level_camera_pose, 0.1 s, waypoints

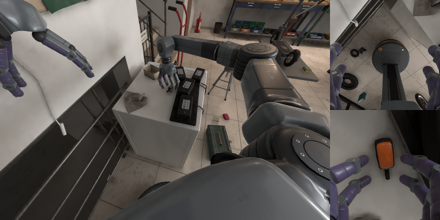R 28 537 652, 10 99 -10, 72 -14 -68, 56, tips 22 -38 176, 22 37 176, -22 38 176, -22 -38 176. L -316 205 292, 0 100 0, 88 0 47, 151, tips 22 88 176, 22 -88 176, -22 -88 176, -22 88 176. Head -28 50. Camera 1421, 0 77 64, 100 0 0
R507634413510599490572486432056t500500500i500500500m500500500r500500500 L421551323500600500588500547151t500500500i500500500m500500500r500500500 E500500

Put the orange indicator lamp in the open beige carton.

R507635413510599490571486431055
